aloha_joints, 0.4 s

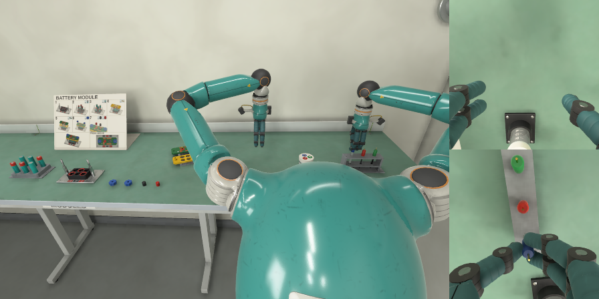R joints 122 74 -82 98 -74 91 51, 525 -228 116, 0 0 -100, -100 0 0, 1, tips 0 -9 145, 12 8 146, -12 9 146. L joints 130 70 -78 105 -67 96 66, 469 159 177, 0 0 -100, 100 1 0, 85, tips 0 52 146, 12 -50 146, -12 -50 146. Torso joints 390. Camera -411 143 645, 84 16 -51, 15 -99 -5
[2.275, 1.216, -1.365, 1.839, -1.166, 1.677, 1.154, 0.67, 0.000, 0.052, 0.146, 0.012, -0.050, 0.146, -0.012, -0.050, 0.146, 2.127, 1.285, -1.425, 1.711, -1.291, 1.595, 0.898, 0.00, 0.000, -0.009, 0.145, 0.012, 0.008, 0.146, -0.012, 0.009, 0.146, 0.390]

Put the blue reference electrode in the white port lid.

[2.275, 1.216, -1.365, 1.839, -1.166, 1.677, 1.154, 0.68, 0.000, 0.052, 0.145, 0.012, -0.051, 0.146, -0.012, -0.051, 0.146, 2.166, 1.280, -1.403, 1.678, -1.264, 1.652, 0.889, 0.00, 0.000, 0.000, 0.141, 0.012, 0.002, 0.143, -0.012, 0.002, 0.143, 0.390]
